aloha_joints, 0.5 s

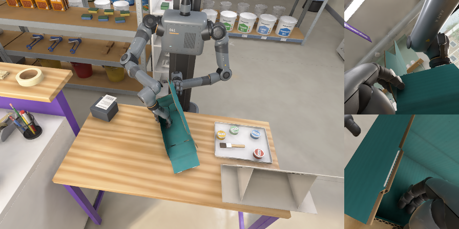R joints 52 29 -43 77 77 -80 -50, 611 -62 835, 3 -16 -99, -4 99 -16, 34, tips 18 34 121, 27 83 124, 6 87 126, -16 88 121. L joints 11 24 -68 104 -86 -80 99, 461 -1 911, 91 10 -39, -39 -7 -92, 77, tips 17 -4 124, 28 -95 125, 6 -101 124, -16 -90 121. Torso joints 612. Base. Camera 1391 76 1752, -68 -6 -73, -13 99 3
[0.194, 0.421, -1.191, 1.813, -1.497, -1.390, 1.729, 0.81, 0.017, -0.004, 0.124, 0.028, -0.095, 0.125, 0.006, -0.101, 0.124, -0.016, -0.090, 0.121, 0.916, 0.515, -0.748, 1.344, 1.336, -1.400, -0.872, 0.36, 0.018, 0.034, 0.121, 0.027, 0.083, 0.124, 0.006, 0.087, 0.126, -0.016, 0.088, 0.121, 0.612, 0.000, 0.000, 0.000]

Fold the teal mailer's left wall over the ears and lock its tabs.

[0.177, 0.340, -1.056, 1.919, -1.055, -1.273, 1.396, 0.60, 0.017, -0.004, 0.124, 0.027, -0.082, 0.124, 0.006, -0.068, 0.122, -0.017, -0.090, 0.121, 0.926, 0.490, -0.787, 1.317, 1.314, -1.399, -0.868, 0.19, 0.023, 0.045, 0.119, 0.027, 0.089, 0.125, 0.006, 0.087, 0.126, -0.016, 0.087, 0.121, 0.610, 0.000, 0.000, 0.000]
